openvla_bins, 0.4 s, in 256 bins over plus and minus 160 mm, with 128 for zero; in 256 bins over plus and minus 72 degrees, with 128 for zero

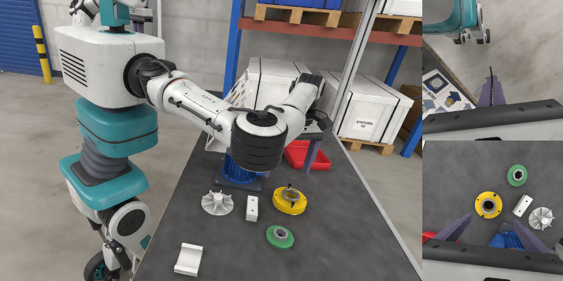R 226 91 746, -8 88 48, -98 3 -21, 118. L -311 -391 1080, -8 88 47, -80 -34 49, 4. Base. Camera 526, 8 -88 -48

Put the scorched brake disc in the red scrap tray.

90 65 138 128 129 129 156 128 128 128 128 128 128 1 128 128 128
